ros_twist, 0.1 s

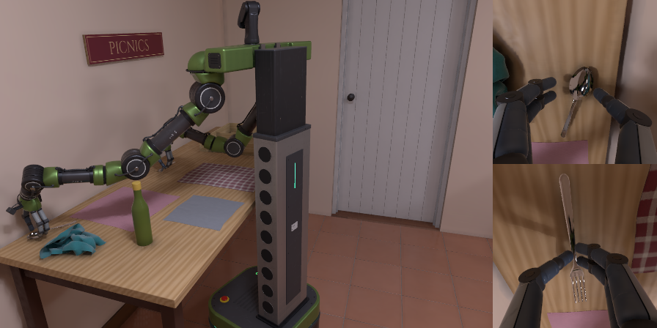R 612 71 49, 0 0 -100, -95 -32 0, 2, tips 0 -11 145, 12 9 146, -12 9 146. L 466 794 37, -1 0 -100, 99 17 -1, 55, tips 0 37 145, 12 -36 146, -12 -36 147. Base. Camera -963 1207 726, 62 -71 -34, -76 -65 -3

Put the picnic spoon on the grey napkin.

right_twist: {linear: {x: 0.000, y: 0.000, z: 0.000}, angular: {x: 0.00, y: 0.00, z: 0.00}}
right_gripper: {position: 0.000}
right_thumb: {thumb_x: 0.000, thumb_y: 0.000, thumb_z: 0.000}
right_index: {index_x: 0.000, index_y: 0.000, index_z: 0.000}
right_middle: {middle_x: 0.000, middle_y: 0.000, middle_z: 0.000}
left_twist: {linear: {x: 0.012, y: 0.009, z: -0.003}, angular: {x: -0.02, y: 0.00, z: -0.44}}
left_gripper: {position: 0.056}
left_thumb: {thumb_x: 0.000, thumb_y: 0.000, thumb_z: 0.000}
left_index: {index_x: 0.000, index_y: 0.000, index_z: 0.000}
left_middle: {middle_x: 0.000, middle_y: 0.000, middle_z: 0.000}
cmd_vel: {linear: {x: 0.000, y: 0.000}, angular: {z: 0.00}}
